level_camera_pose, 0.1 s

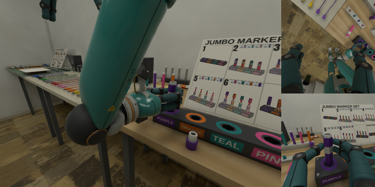R 90 113 322, 76 -1 65, 65 0 -76, 18, tips 0 -18 145, 12 17 146, -12 17 146. L -176 -98 367, 0 100 0, 100 0 0, 126, tips 0 75 145, 12 -74 147, -12 -74 147. Base. Head 0 20. Camera 214, 0 34 94, 100 0 0
R523528330576499565565500424018t500500500i500500500m500500500 L456475342500600500600500500126t500500500i500500500m500500500 B500500500 E500500

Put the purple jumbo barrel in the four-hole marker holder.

R523529330576499565565500424004t500508497i500495499m500494498
